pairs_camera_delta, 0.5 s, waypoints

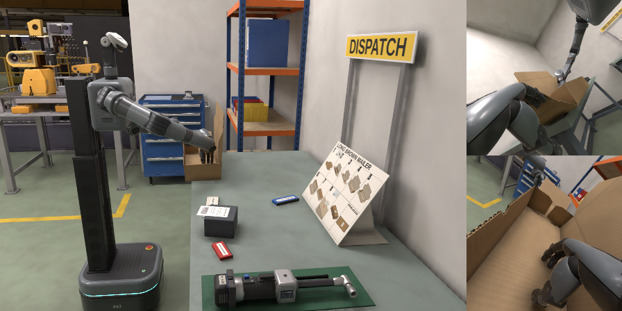R -162 55 1906, 0 95 31, 11 -31 95, 55, tips 16 13 123, 27 88 124, 6 81 124, -16 84 121. L -317 -87 2260, 44 79 -44, -33 59 73, 83, tips 17 3 124, 28 -96 125, 6 -96 125, -17 -97 121. Base. Camera 1522, 1 -95 -31

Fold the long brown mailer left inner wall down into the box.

R: position x=-1 y=+23 z=+0 rotation rx=-0.8 ry=-0.2 rz=+0.3 grip=+1 thumb thumb_x=+1 thumb_y=-2 thumb_z=+0 index index_x=+0 index_y=-4 index_z=+0 middle middle_x=+0 middle_y=+1 middle_z=+0 ring ring_x=+0 ring_y=+1 ring_z=+0 | L: position x=+49 y=-38 z=-70 rotation rx=+6.4 ry=+13.9 rz=+8.9 grip=+1 thumb thumb_x=+0 thumb_y=+0 thumb_z=+0 index index_x=+0 index_y=+0 index_z=+0 middle middle_x=+0 middle_y=-1 middle_z=+0 ring ring_x=+0 ring_y=+0 ring_z=+0
